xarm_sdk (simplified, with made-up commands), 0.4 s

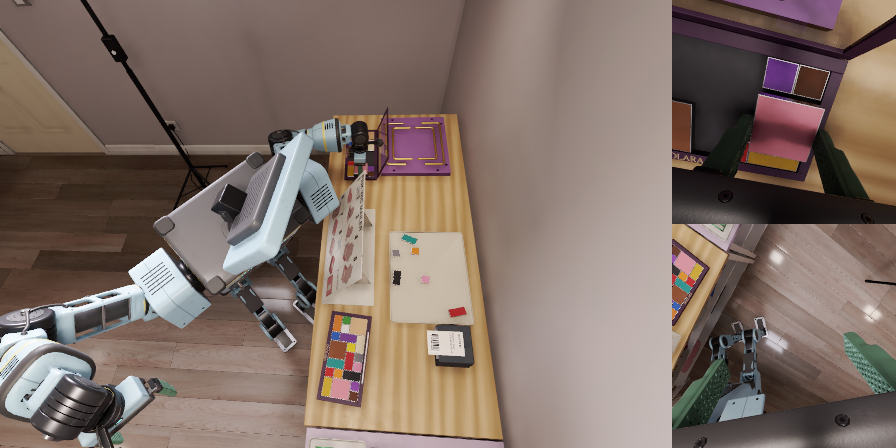R 358 -398 530, 0 0 -100, 0 -100 0, 110. L -54 613 42, 0 0 -100, 69 -73 0, 58. Base. Camera 690 -109 1310, -41 30 -86, 69 72 -7
right.set_servo_cartesian([358.1, -397.9, 530.1, -180.0, 0.0, 0.0])
right.set_gripper_position(850)
left.set_servo_cartesian([-53.9, 612.6, 42.2, 179.8, 0.0, 43.4])
left.set_gripper_position(452)
base.move(0.0, 0.0, 0.0)

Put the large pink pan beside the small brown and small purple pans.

right.set_servo_cartesian([358.2, -398.1, 530.0, -180.0, 0.0, 0.0])
left.set_servo_cartesian([-55.3, 613.4, 35.9, 179.9, -0.1, 43.5])
left.set_gripper_position(414)
base.move(0.0, 0.1, 0.0)
